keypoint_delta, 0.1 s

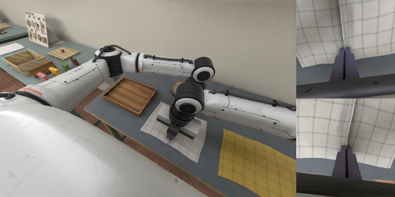R 96 439 155, 0 100 0, 85 0 -52, 2. L 170 439 271, 0 100 0, -85 0 53, 2. Base. Camera 452, 0 76 65, 100 0 0

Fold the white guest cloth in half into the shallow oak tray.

R501504501504500496496500500 L499504501503500498496500503 B500500500
